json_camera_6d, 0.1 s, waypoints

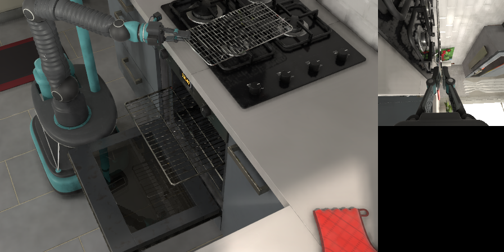R -11 -310 1649, 99 11 -13, -3 -65 -76, 5. Camera 2032, -1 -65 -76
{"arm": {"position": [-0.011, -0.310, 1.649], "rotation": [0.167, -0.755, 0.634, -0.030, -0.646, -0.762], "gripper": 0.005}}

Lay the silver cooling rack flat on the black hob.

{"arm": {"position": [-0.010, -0.311, 1.648], "rotation": [0.167, -0.756, 0.633, -0.046, -0.647, -0.761], "gripper": 0.000}}
